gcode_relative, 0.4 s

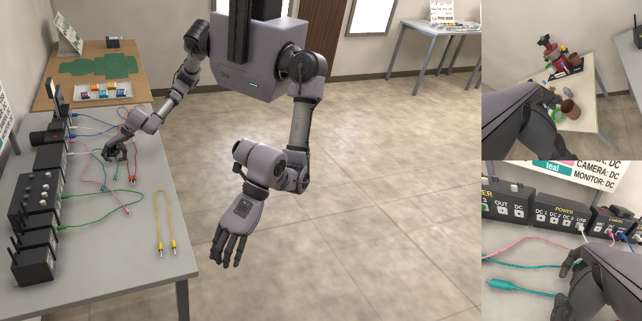R 318 -479 20, 23 23 -94, 56 -82 -6, 13, tips 15 27 108, 23 66 110, 5 43 74, -11 40 66, -27 38 60. L 522 321 262, 0 0 -100, -100 0 0, 96, tips 15 12 123, 26 -106 124, 5 -106 125, -16 -106 122, -40 -102 103. Base. Camera 976 642 897, -68 -46 -57, -60 80 6

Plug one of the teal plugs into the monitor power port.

T1 G91 G1 X29.3 Y34.2 Z2.8 A-1.1 B1.7 C-2.6 S13.0
